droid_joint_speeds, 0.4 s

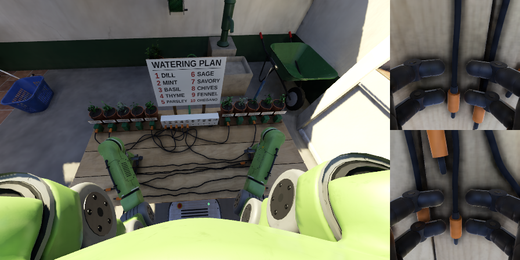R joints 31 -10 16 103 116 148 86, 335 -368 1, -9 -1 -100, 100 2 -9, 20, tips 19 -18 130, 18 18 130, -18 18 131, -18 -18 130. L joints 28 -22 31 97 123 141 98, 332 339 -1, -7 0 -100, -100 -1 7, 20, tips 18 18 131, 18 -18 131, -18 -18 131, -18 18 130. Torso joints 730. Base. Camera 100 -4 762, 53 -3 -85, -6 -100 0

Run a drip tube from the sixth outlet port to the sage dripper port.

[0.00, 0.00, 0.00, 0.00, 0.00, 0.00, 0.00, 0.88, 0.000, 0.010, 0.000, 0.000, -0.011, 0.000, 0.000, -0.013, 0.000, 0.000, 0.015, 0.000, 0.00, 0.00, 0.00, 0.00, 0.00, 0.00, 0.00, 0.89, -0.001, -0.013, 0.000, 0.000, 0.013, -0.001, 0.000, 0.012, 0.000, 0.000, -0.012, 0.000, 0.000, 0.000, 0.000, 0.000]
